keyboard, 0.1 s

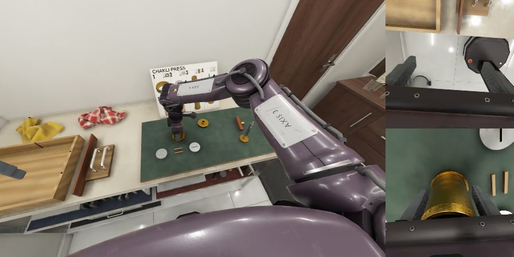R -80 581 433, 0 100 0, 8 0 -100, 73. L -518 341 106, 0 100 0, 98 0 21, 110. Base. Head -12 51. Camera 633, 0 78 63, 100 0 0

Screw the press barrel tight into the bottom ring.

R> a1 x40
